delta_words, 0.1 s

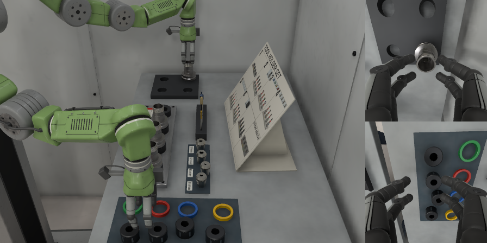R -111 691 648, 0 100 0, 4 0 100, 52, tips 18 -34 147, 18 34 147, -18 34 147, -18 -34 147. L 6 691 1531, 0 100 0, 5 0 100, 38, tips 18 27 147, 18 -27 147, -18 -27 147, -18 27 147. Base. Camera 812, -1 55 83, 100 3 0

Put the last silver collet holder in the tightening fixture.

R right 0t500500500i500500500m500500500r500500500 L down 4 close 1i500501500m500500500r500500500 B500500500
